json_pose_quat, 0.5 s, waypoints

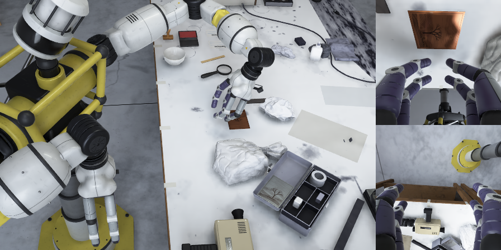R 499 -300 283, 0 0 -100, -62 79 0, 202, tips 29 -117 235, 29 116 235, -29 116 235, -29 -116 235. L 579 489 72, -35 -23 -91, 55 -83 0, 42, tips 29 34 235, 29 -34 234, -29 -34 234, -29 34 235. Camera 1038 -827 1413, -30 62 -72, 89 46 3
{"right": {"position": [0.499, -0.300, 0.283], "rotation": [0.000, 0.326, -0.946, 0.000], "gripper": 0.202, "thumb": [0.029, -0.117, 0.235], "index": [0.029, 0.116, 0.235], "middle": [-0.029, 0.116, 0.235], "ring": [-0.029, -0.116, 0.235]}, "left": {"position": [0.579, 0.489, 0.072], "rotation": [0.062, 0.935, 0.281, -0.208], "gripper": 0.042, "thumb": [0.029, 0.034, 0.235], "index": [0.029, -0.034, 0.234], "middle": [-0.029, -0.034, 0.234], "ring": [-0.029, 0.034, 0.235]}}

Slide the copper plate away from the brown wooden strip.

{"left": {"position": [0.577, 0.490, 0.044], "rotation": [0.062, 0.935, 0.281, -0.207], "thumb": [0.029, 0.034, 0.234], "index": [0.029, -0.033, 0.234]}}
